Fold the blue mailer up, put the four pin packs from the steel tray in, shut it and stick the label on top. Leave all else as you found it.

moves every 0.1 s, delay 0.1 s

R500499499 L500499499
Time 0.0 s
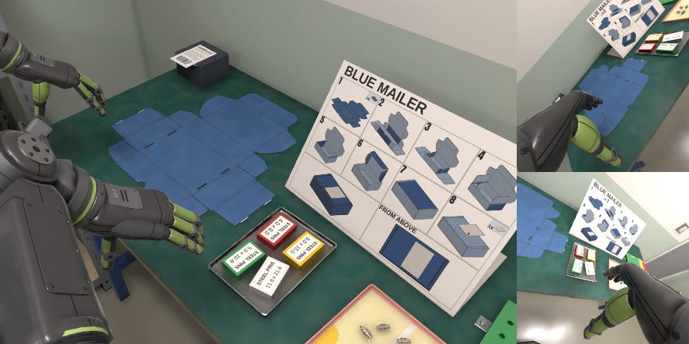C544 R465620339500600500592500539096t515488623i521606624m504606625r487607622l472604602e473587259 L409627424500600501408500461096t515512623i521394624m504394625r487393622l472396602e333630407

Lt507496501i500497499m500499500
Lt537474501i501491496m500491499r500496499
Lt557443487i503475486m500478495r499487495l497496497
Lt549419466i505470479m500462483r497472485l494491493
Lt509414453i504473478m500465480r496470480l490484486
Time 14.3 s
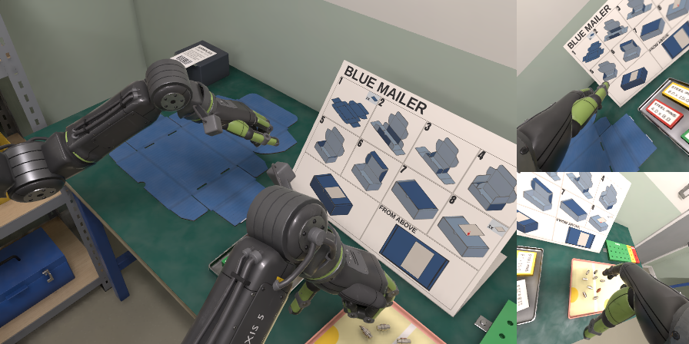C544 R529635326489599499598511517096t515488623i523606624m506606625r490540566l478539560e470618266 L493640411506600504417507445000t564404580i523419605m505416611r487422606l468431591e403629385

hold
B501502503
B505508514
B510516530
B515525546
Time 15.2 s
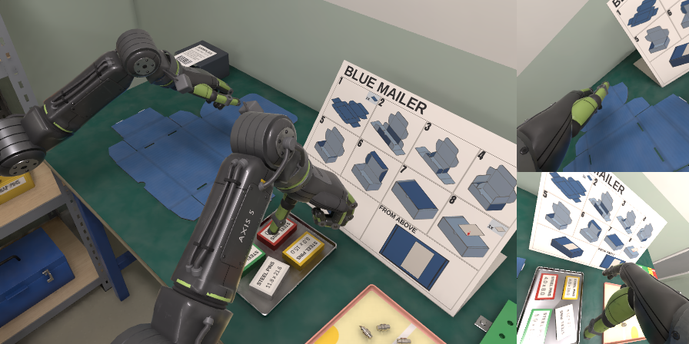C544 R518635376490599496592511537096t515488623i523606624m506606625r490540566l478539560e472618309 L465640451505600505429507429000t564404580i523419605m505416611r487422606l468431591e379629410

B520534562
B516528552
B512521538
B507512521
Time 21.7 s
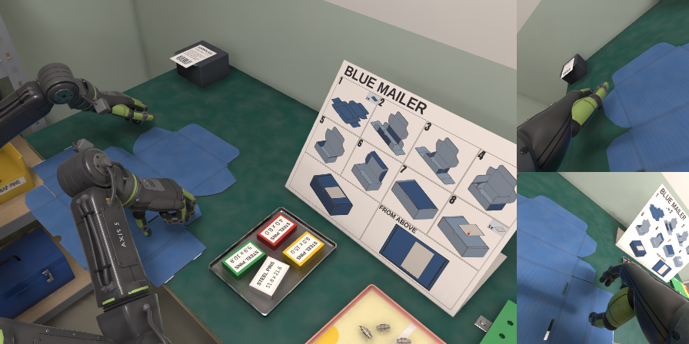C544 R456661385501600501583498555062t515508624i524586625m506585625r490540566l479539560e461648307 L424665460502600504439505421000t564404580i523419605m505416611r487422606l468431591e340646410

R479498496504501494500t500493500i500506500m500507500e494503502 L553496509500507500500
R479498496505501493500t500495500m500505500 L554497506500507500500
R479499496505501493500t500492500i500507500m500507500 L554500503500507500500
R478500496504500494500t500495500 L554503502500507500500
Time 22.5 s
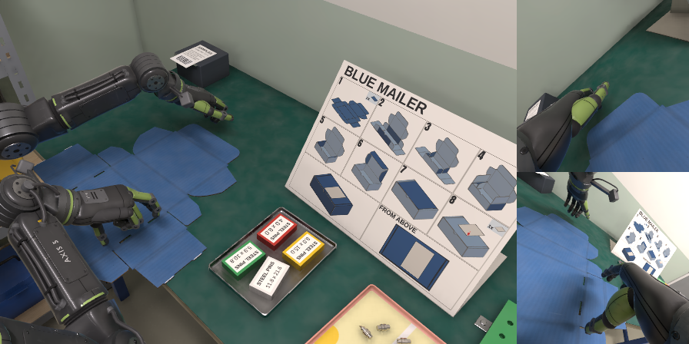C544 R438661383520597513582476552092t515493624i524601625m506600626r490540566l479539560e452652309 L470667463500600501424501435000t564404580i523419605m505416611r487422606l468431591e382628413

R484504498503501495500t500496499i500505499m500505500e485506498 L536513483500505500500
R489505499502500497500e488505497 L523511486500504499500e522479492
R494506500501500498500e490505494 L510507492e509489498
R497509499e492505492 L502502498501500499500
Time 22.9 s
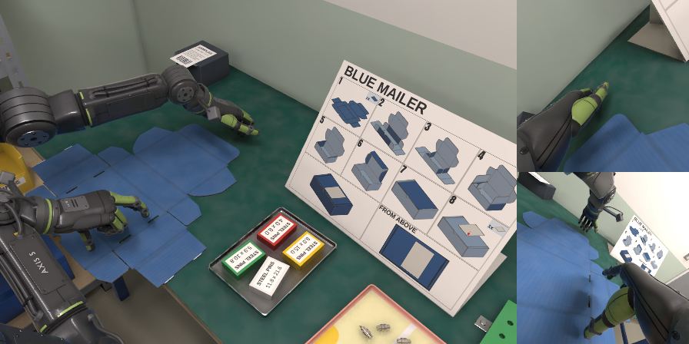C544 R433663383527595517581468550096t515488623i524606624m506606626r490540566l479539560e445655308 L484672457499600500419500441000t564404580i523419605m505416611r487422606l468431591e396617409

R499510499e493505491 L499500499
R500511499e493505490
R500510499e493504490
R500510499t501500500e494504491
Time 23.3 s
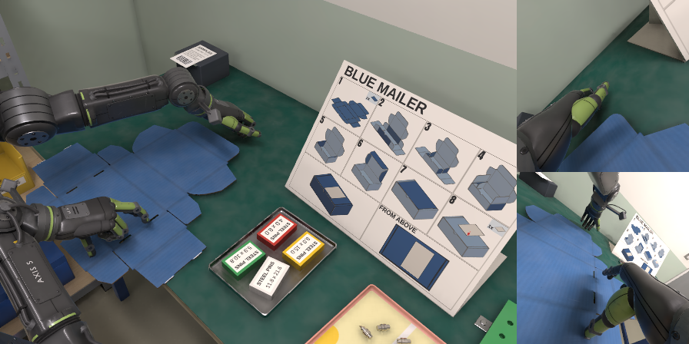C544 R432668383527595517581468550096t515488623i524606624m506606626r490540566l479539560e442657305 L484673457500600501419501441000t564404580i523419605m505416611r487422606l468431591e397617409

R500506499e496502494
hold
hold
hold
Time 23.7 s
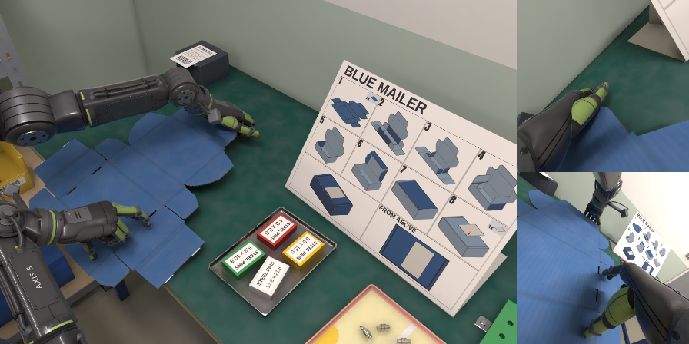C544 R433670383527595517581468550096t515488623i524606624m506606626r490540566l479539560e440658302 L484673457500600501419501441000t564404580i523419605m505416611r487422606l468431591e397616409

hold
hold
R499500500
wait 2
Rt501499500
hold
L498498498
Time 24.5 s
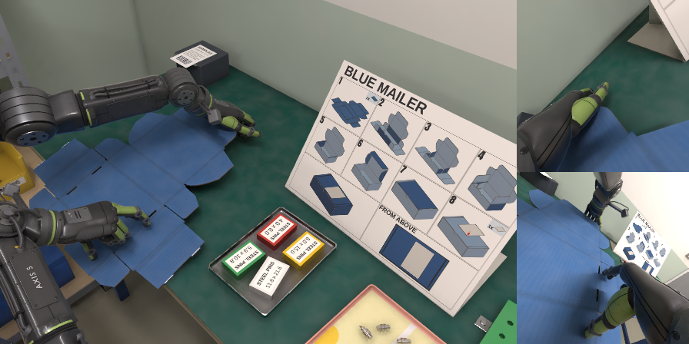C544 R432670383527595517581468550096t515488623i524606624m506606626r490540566l479539560e440658302 L484673457500600501419501441000t564404580i523419605m505416611r487422606l468431591e397616409

L491492494
L483486489500499500500
R499499500 L483487488
L488494490
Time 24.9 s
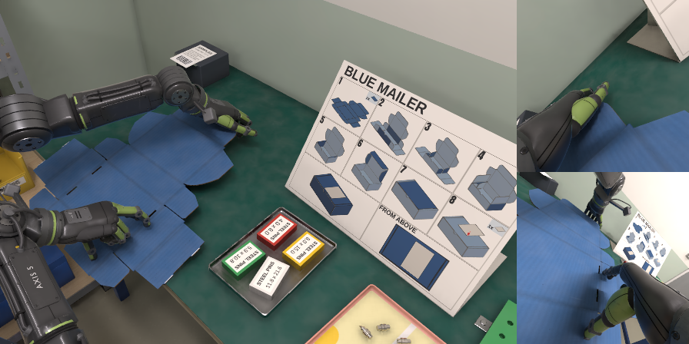C544 R432670383527595517581468550096t515487623i524606624m506606626r490540566l479539560e440658302 L481670455500600501420501440000t564404580i523419605m505416611r487422606l468431591e391623410

L492498492
Rt501500500 L494499492
L496496494
Rt500501500 L497494497
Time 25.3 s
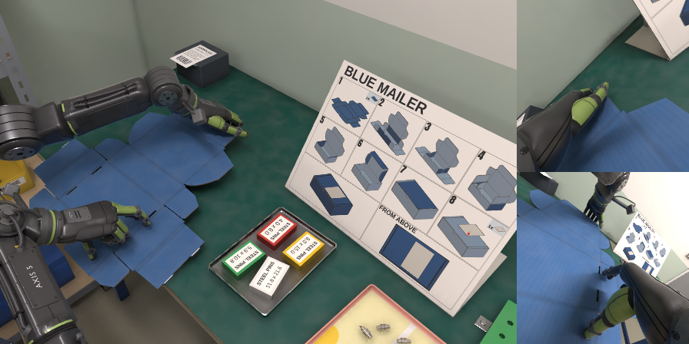C544 R432670383527595517581468550096t515487623i524606624m506606626r490540566l479539560e439658302 L477668451500600501420501440000t564404580i523419605m505416611r487422606l468431591e386627411

R499493499 L498493499
R498485499501499500500e496501503
R498475499e487502504 L500498499
R499469499500499500500e479503505
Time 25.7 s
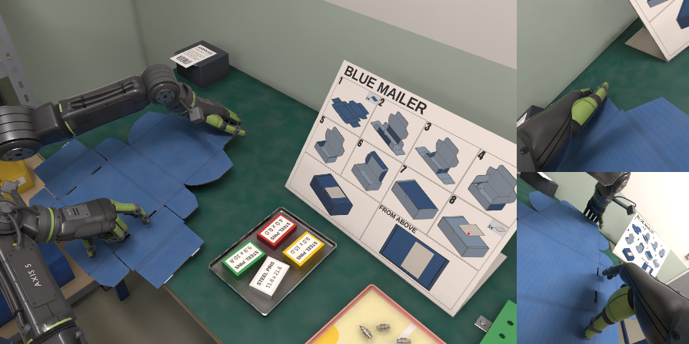C544 R432666383527595518580468550096t515488623i524606624m506606626r490540566l479539560e437659303 L476667451500600501420500440000t564404580i523419605m505416611r487422606l468431591e385628411

R497476501499495499500e486502503
R494491503498489498500
R493500504498485498500
R493502504498483498500
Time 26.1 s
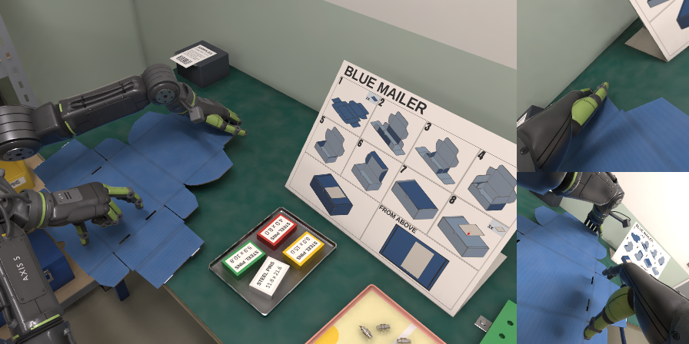C544 R431658384527595518575468557096t515488623i524606624m506606626r490540566l479539560e434659304 L476667451500600501420500440000t564404580i523419605m505416611r487422606l468431591e385628411

R493502504498483498500
R493502504498484498500
R492502505498484499500e521495499
R492502505498483499500e524493500
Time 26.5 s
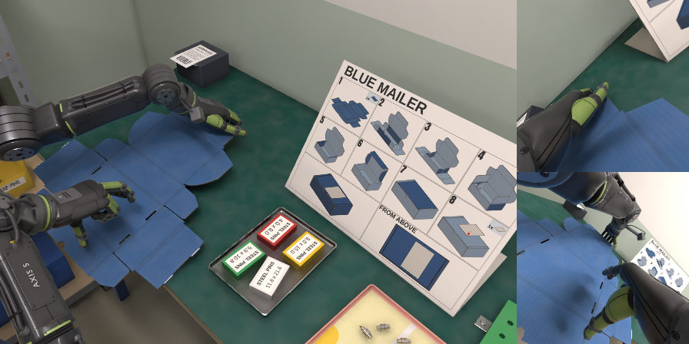C544 R428660386525594521558468575096t515488623i524606624m506606626r490540566l479539560e440658301 L476667451500600501420500440000t564404580i523419605m505416611r487422606l468431591e385628411

R493502505498483498500e521493499
R493502505498484498500e517494499
R493502504498484499500
R493501504498484499500
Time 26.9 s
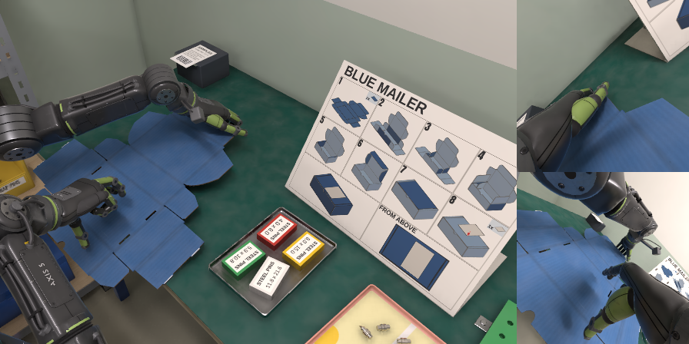C544 R424661389521595524534470589096t515488623i524606624m506606626r490540566l479539560e450655301 L476667451500600501420500440000t564404580i523419605m505416611r487422606l468431591e385628411

R495501503498488499500
hold
hold
hold
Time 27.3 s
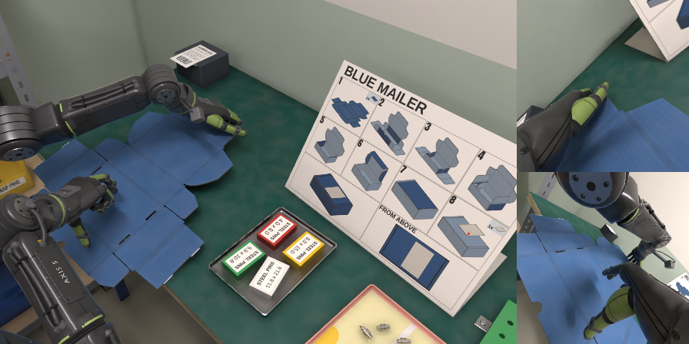C544 R422662391519595525521472593096t515488623i524606624m506606626r490540566l479539560e453654301 L476667451500600501420500440000t564404580i523419605m505416611r487422606l468431591e385628411

hold
Rt500499500
Rt509504502i500504499m500501500
Rt540529500i501515493m500510498r500497508l500500502
Rt558561485i502524486m499523495r497515541l498502521
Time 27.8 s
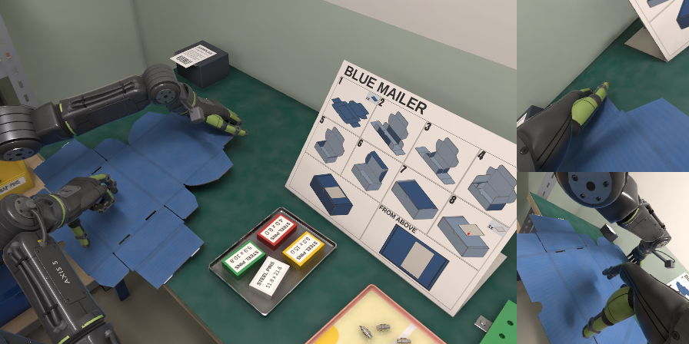C544 R422662391519595525521471593096t522490624i524608623m506607626r490540567l479539560e453654301 L476667451500600501420500440000t564404580i523419605m505416611r487422606l468431591e385628411

Rt546584464i502529479m498534487r493563552l490528542
Rt503586453i502523479m498534479r493596525l483573529
Rr496581493l483576504
Rt480527485m500510490l489548485
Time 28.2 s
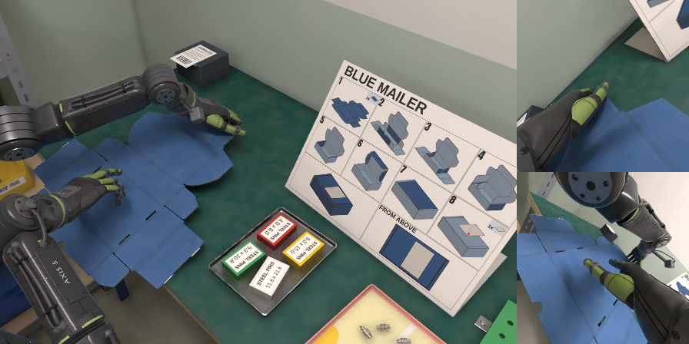C544 R422662391519595525521472593040t574588583i526638604m505647608r483617617l466590604e453654301 L476667451500600501420500440000t564404580i523419605m505416611r487422606l468431591e385628411

Rt489509496m500504496r500512491l498516489
Rt494504499r499508493l499506494
R499511499t496502499r499507494l500504496
R500528499
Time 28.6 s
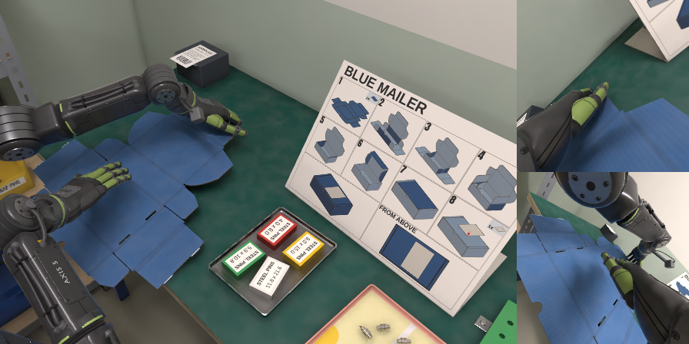C544 R422662391519595525521471593029t557603575i527640601m504654602r482643600l460621587e453654301 L476667451500600501420500440000t564404580i523419605m505416611r487422606l468431591e385628411

R500538499
R500539499e500502485
R500534499r500500499e501501489 L500501500
R500528499 L500505500
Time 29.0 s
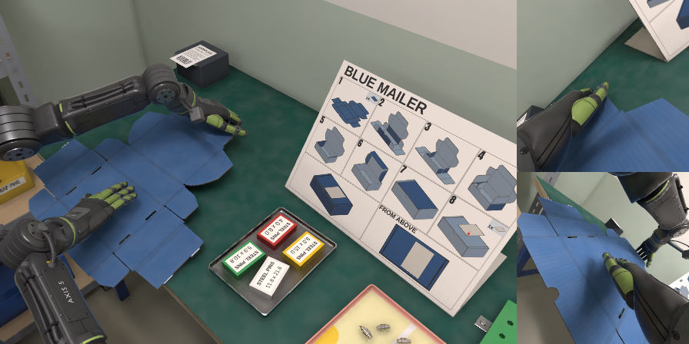C544 R422678391519595524521472593028t555604574i527640601m504654602r482644599l460623586e452655295 L476667451500600501420500440000t564404580i523419605m505416611r487422606l468431591e385628411

R500522499r500499500 L501508500
R499519499i501502497r500499500 L501508500
R499513498i501501498r500503496 L499496498
R500510498i502497503r500503496 L495480495l501500499
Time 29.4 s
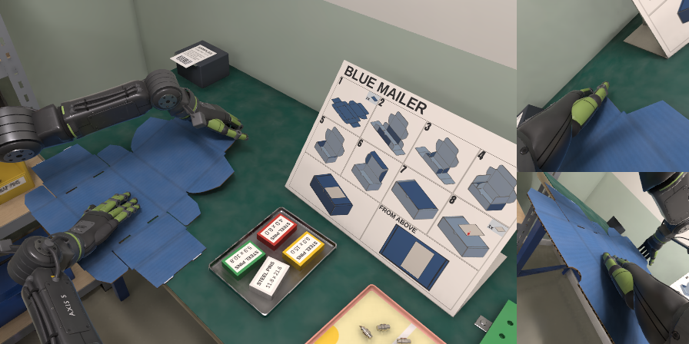C544 R422686391519594528521468592031t555604574i525645595m504655600r482643600l460623586e451656291 L476669451500600501420500440000t564404580i523419605m505416611r487422606l468431592e386628410

Ri502499501m500498502r501502496 L493470494
Ri503498501m501497503 L492468493l501501499
Ri503496503r501502496 L490468490
Ri503496503r501502496 L487467486l500501500
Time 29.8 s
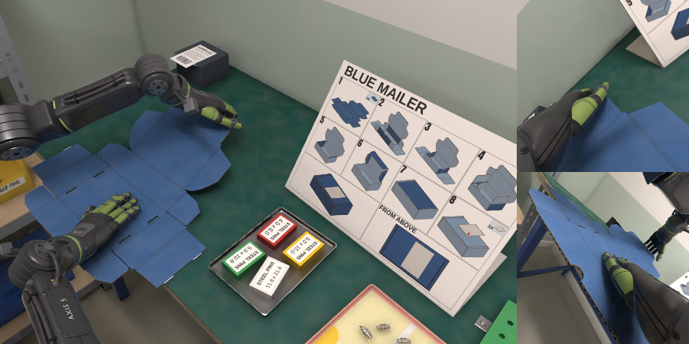C544 R422686391519594529521467592031t555604574i525645595m504655600r482644599l460623586e451656291 L474658448500600501420501440000t564404580i523419605m505416611r487422606l469431591e384628412

Rt499500501i503495503r501502496 L485467484e492499508
Ri503496502m500497504 L484468484e490493513
Rt500500501i504498500r500501497 L482471482e489493513
Rt500499502i504495503r499500500 L480474479l499501500
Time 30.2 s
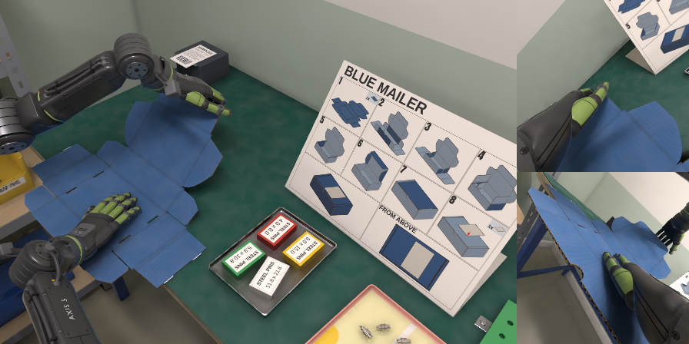C544 R422686391519594529521468592031t555605573i526645593m504656599r483646596l460623586e451656291 L468645441501600501420501440000t564404580i523419605m505416611r487422606l469431591e379628416

Ri503497503m501495506r499499502 L479476477
Rt501498503m501494507 L479476477
Ri502497504m501494508 L480479478
Ri502497505m501493508 L481484479
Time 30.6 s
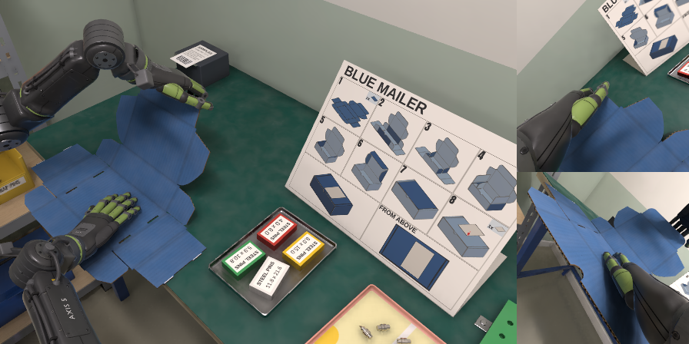C544 R422686391519594528522468592031t555605573i528645592m504656599r482645597l460623586e451656291 L459635432501600501420501440000t564404580i523419605m505416611r487422606l468431591e376628418

Rt502497503i502497505m501494507 L482487481
Ri501496505m501495506 L481488481
Rt501498503i501496505m501494507 L477487476l501501499
Ri501496505 L471487470e491498507
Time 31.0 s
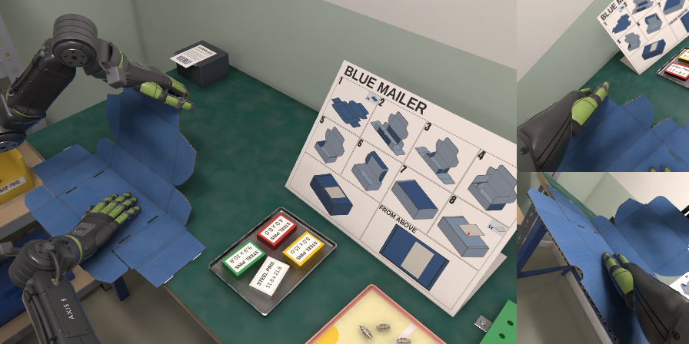C544 R422686391519594529522467592031t555604574i528645594m504655600r482645597l460623586e451656291 L451629423501600501420501440000t564404580i523419605m505416611r487422606l468431591e374629418

Ri501496506m501495506 L468489466e485490516
Rt501498503 L467494465e484487517
Rt502497503i501496505 L472497467498500503500e488479520
Rt503497503i501495506m501494506 L478500471495500506500l500500501e493468522
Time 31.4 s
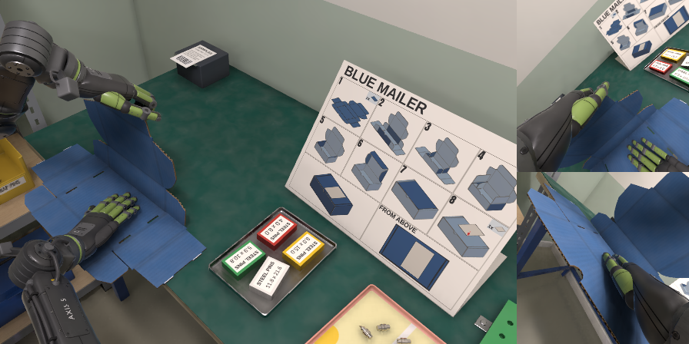C544 R422686391519594529522467592031t555604575i527645595m504655601r482645597l460623586e451656291 L437626409500600501420501440000t564404580i523419605m505416611r487422606l469432590e368626423

Rt502497503 L479506473493500509500e494469519
Rt502498502i501494506 L477512474492500511500e494479513
Rt502498502i501495505m501493507 L483511481494500508500i500501500e496490507
Ri500494506 L492505492
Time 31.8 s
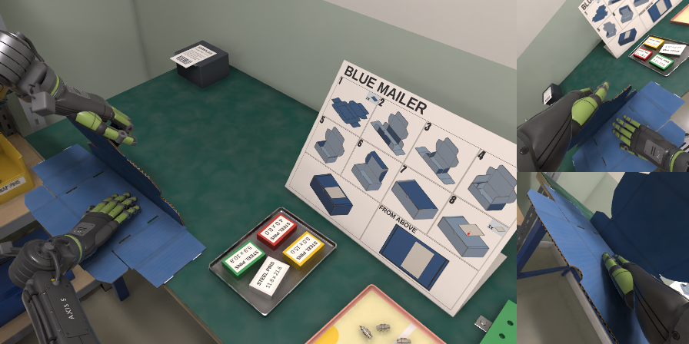C544 R422686391519594529522467592031t555604575i527644595m504654601r482645597l460623586e451656291 L427629397488599492421485440000t564404580i523419605m505416611r487422606l469432591e365615430

hold
Rt502498501i500494507m501493507
Li500502499
hold
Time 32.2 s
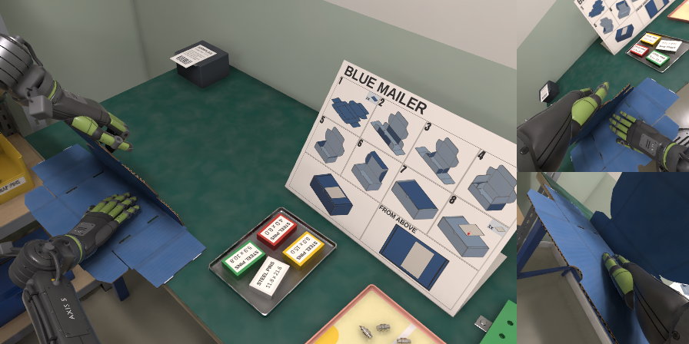C544 R422686391519594529521467592031t555603575i527644596m504654601r482645597l460623586e451656291 L427630396487599491421484441000t564404580i523419605m505416611r487422606l469432591e364614431

Rt502499501m501492508
Ri500493508 L501500500
hold
Rm501492509
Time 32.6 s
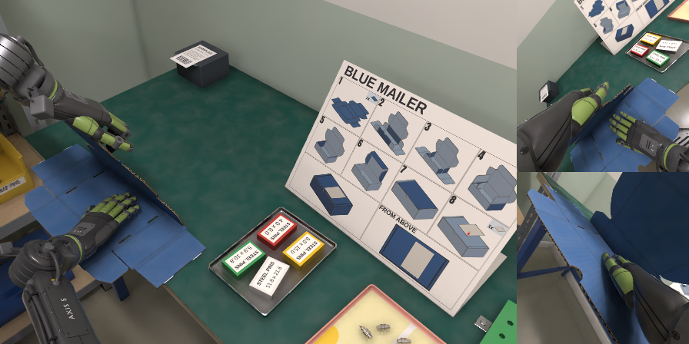C544 R422686391519594529521467592030t555604575i527644596m504653601r482645597l460623586e451656291 L427630396486599491421484441000t564404580i523420604m505416611r487422606l469432591e364615431

hold
Rt502499500i500494507 Li501501501
Rm502492508 L498503498499500501500e498499501
Ri500493507 L493515492497500504500e493497504
Ri500492508 L489527488496500506500e488494507
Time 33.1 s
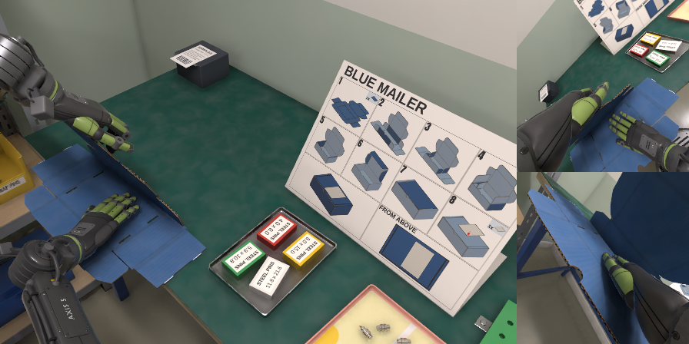C544 R422686391519594529521467592031t556603575i527645596m504654602r482645597l460623586e451656291 L426631395486598490421482441000t564404580i524422604m505416611r487422606l469432591e363614432

Rt501500500i500492507 L490535490497500504500i500497501e485495506
L493535494i499498500e484498505
L497534498e486506501
Ri500492508 L500533501e488512497
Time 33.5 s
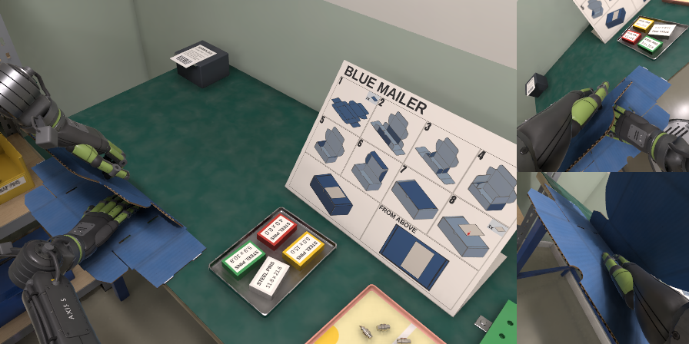C544 R422686391519594529521467592030t557604575i527644596m504653602r482645597l460623586e451656291 L423644392481597486422477442000t564404580i524420605m505416611r487422606l469432591e359613433

Rt501499500 L503531503e490513496
L505528505
Rt501500500i500492509 L506525506502500498500
L506522506503500495500
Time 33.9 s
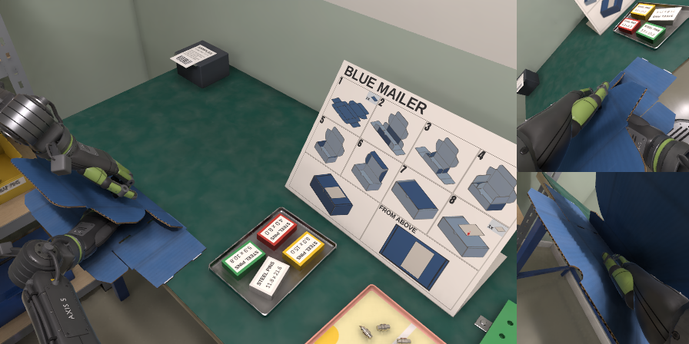C544 R422686391519594529521467592030t557603574i527644596m504653602r482645597l460623586e451656291 L424657393481597486422476442000t564404580i523419605m504416611r487422606l469432591e354618432

L506518507504500495500
R500508497t499500500 L504509505i500499502
L498493499498500504500
Rt499500500 L494476494494500507500m500498503
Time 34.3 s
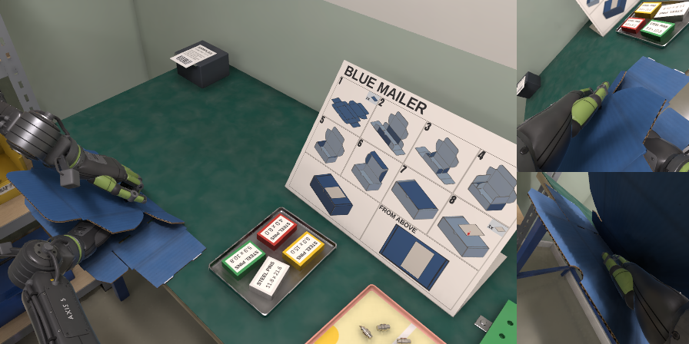C544 R422686391520594529521467592030t557604574i527644596m504653602r482645597l460623586e451656291 L427663396487599491421485441000t564404580i523420604m505417609r487422606l469432591e352620431

Ri500491509 L495462494
L500454499499500502500e515476508
Ri500491510m503492509 L507452507i500501499m501502500e517469509
L515453516500500500500e514462510
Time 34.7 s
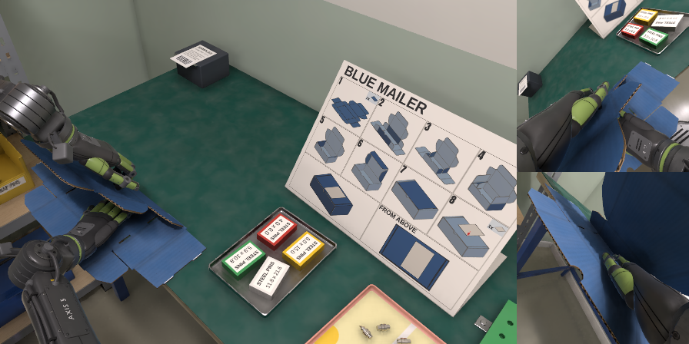C544 R422686391520594529521467592030t556604574i527644596m504653602r482645597l460623586e451656291 L425649395481597486422477441000t564404580i523419606m504414612r487422606l469432591e357614433

L523458523502500497500e511466508
Ri501491509m503493507 L525465526505500494500m500500499
Ri501492509 L522475523505501493500
R500502497 L518481519504500494500
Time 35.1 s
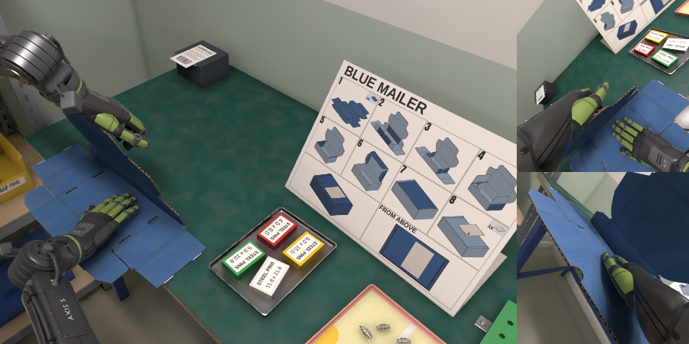C544 R422686391520594530521467592030t556604574i527644596m504654602r482645597l460623586e451656291 L434632404485598490421482441000t564404580i523420605m505416612r487422606l469432591e361600437

R500486497i500490510m503492508 L516485517504500495500
R500470498e505496514 L517486518504500495500
R500462499i499490508m500497503e506495517 L519490520504500495500
R500460500498498501500i500503497m498505495 L520493520504500495500
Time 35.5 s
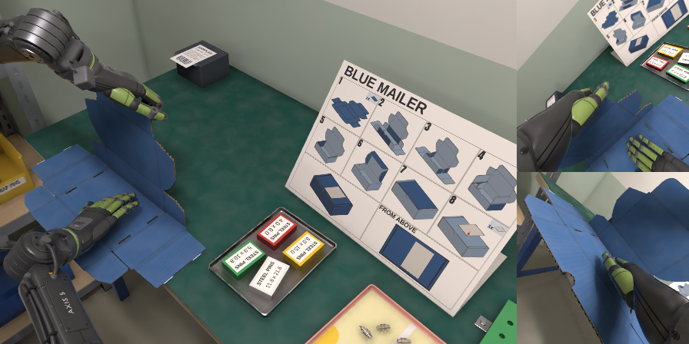C544 R422680391519595526521470593022t556604574i527636605m507647609r482645597l460623586e452656293 L442625412493600495420491440000t564404580i523420605m505416611r487422606l469432591e363597437

R502460500495495503500i500508493m497507493 L520494520504500495500
R506460500493491505500i500509492 L517489518503500496500
R510462500492489506500i500505494 L509475510
R514464500492489506500i500503496m500501499 L500464502
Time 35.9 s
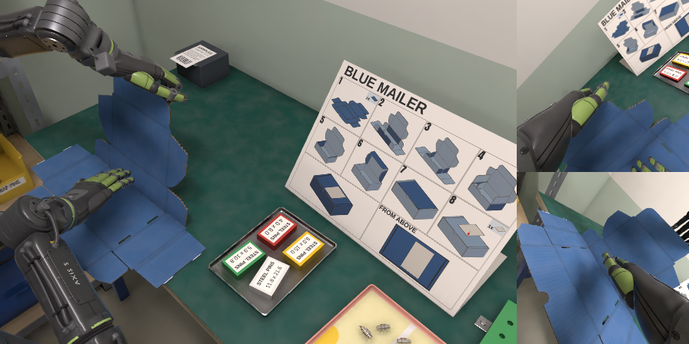C544 R423663391513597521516477596028t556604574i527641600m504653603r482645597l460623585e457652301 L450622422499600500420499440000t564404580i523420605m505416611r487422606l469432591e364596437

R518465499493489506500i500501498e528478516 L490465497
R520468499494489506500 L485475495
R517476499495492505500 L490487496
R512485499496495503500
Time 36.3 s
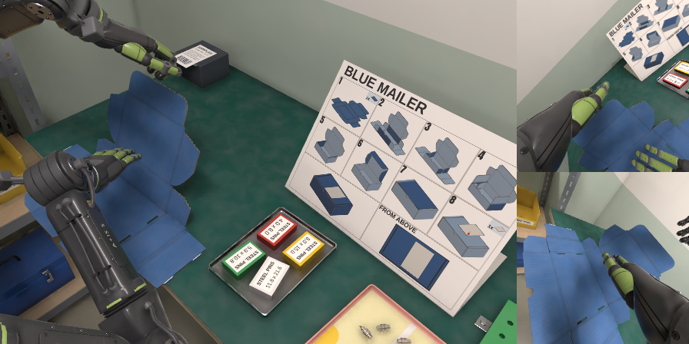C544 R430649391502599512501488599030t556604574i527643597m504654602r482645597l460623585e468644307 L448609422500600501420500440000t564404580i523420605m505416611r487422606l469432591e364589438

L499499499
R502498499
R499499499500500500500
hold
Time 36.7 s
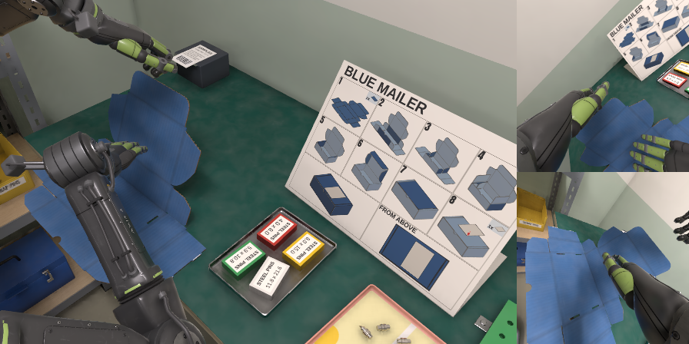C544 R434645391499600508496492600030t556604574i527643597m504654602r482645597l460623585e471641308 L447608422500600501420500440000t564404580i523420605m505416611r487422606l469432591e364589438

hold
hold
B495499506
B485497521
B473494539
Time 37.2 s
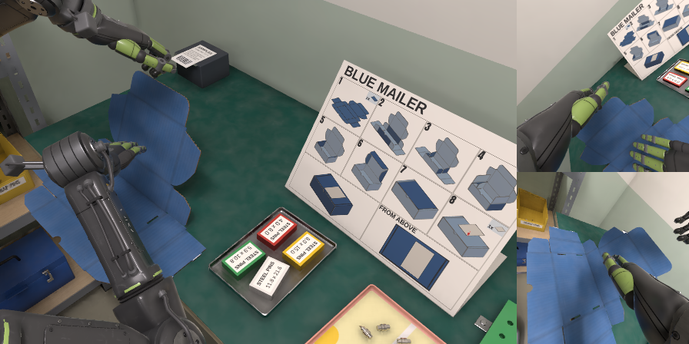C544 R432646391499600508495492600030t556604574i527643597m504654602r482645597l460623585e470641308 L445608422499600500421500439000t564404580i523420605m505416611r487422606l469432591e363589437

B462492553
B455490561
L499498497 B454490564
B458491560
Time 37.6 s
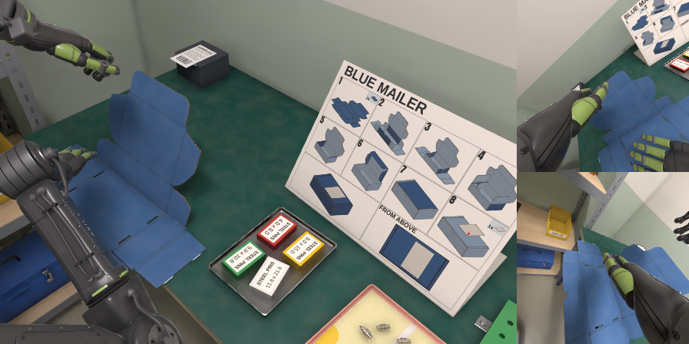C544 R410645383498600508479491597030t556604574i527643597m504654602r482645597l460623585e463641309 L418607416500600501431500427000t564404580i523420605m505416611r487422606l469432591e338589421

B465492549
B476494533
B490498515
hold
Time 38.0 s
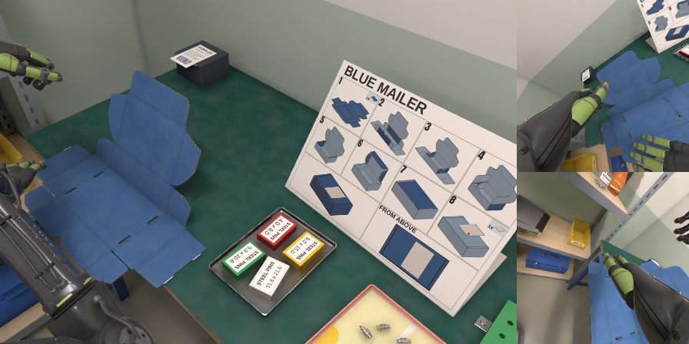C544 R395645375497600508467491594030t556604574i527643597m504654602r482645597l460623585e455641309 L398607408500600501441501419000t564404580i523420605m505416611r487422606l469432591e316589401

hold
hold
hold
hold
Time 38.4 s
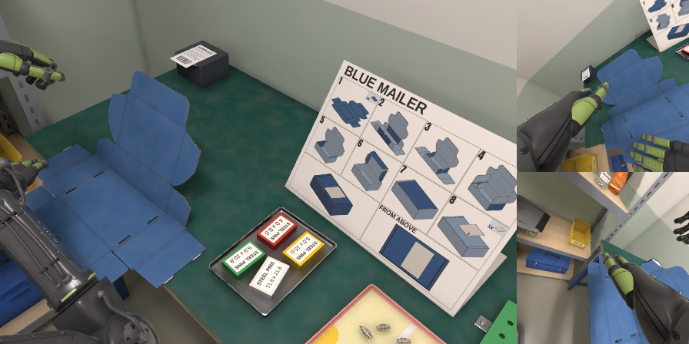C544 R395646377497600508467492594030t556604574i527643597m504654602r482645597l460623585e455641309 L399608411499600500441500419000t564404580i523420605m505416611r487422606l469432591e315589401

hold
hold
hold
hold
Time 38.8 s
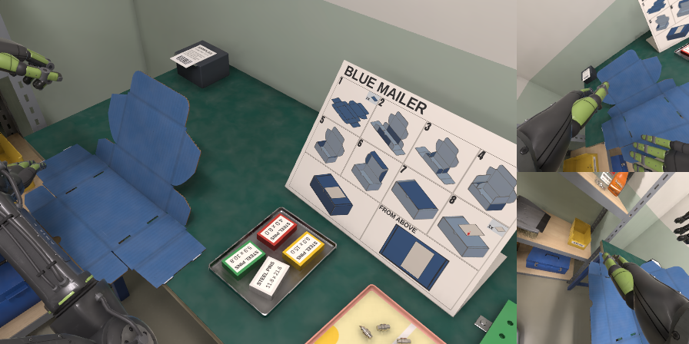C544 R395645376497600508467492594030t556604574i527643597m504654602r482645597l460623585e455641309 L399608410500600500441500419000t564404580i523420605m505416611r487422606l469432591e315589400

hold
Lt506507505i500498505m500499501
Lt512534522i500490515m500496505r500509497l500503499
Lt497565538i501477517m500489510r501523489l503513494
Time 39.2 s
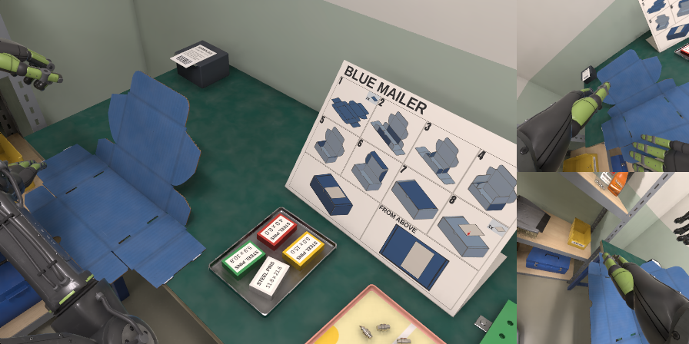C544 R395645376497600508467492594030t556604574i527643597m504654602r482645597l460623585e455641309 L399608410500600500441500419000t568409583i523418609m505415612r487422606l469432591e315589400

Lt461586538i501479511m501483511r503534472l507523484
Lt443574521i501488504m501484508r503528469l508523476
Lt457544505i500498501r502513477l509514478
Lt478520497i500500501l505505486
